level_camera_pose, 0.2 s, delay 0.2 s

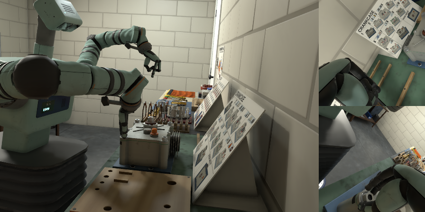R -101 265 902, 0 100 0, -19 0 98, 22, tips 13 22 105, 18 57 105, 4 57 105. L -25 99 1289, 0 100 0, -89 0 46, 0, tips 18 -37 67, 14 -40 105, 5 -37 62. Camera 1241, 1 18 98, 100 -6 0
R475566475500600500481500598022t500500500i500500500m500500500 L494525572500600500411500546000t500500500i500500500m500500500

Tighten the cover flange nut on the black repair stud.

R475566475500600500453500588022 Li500499500
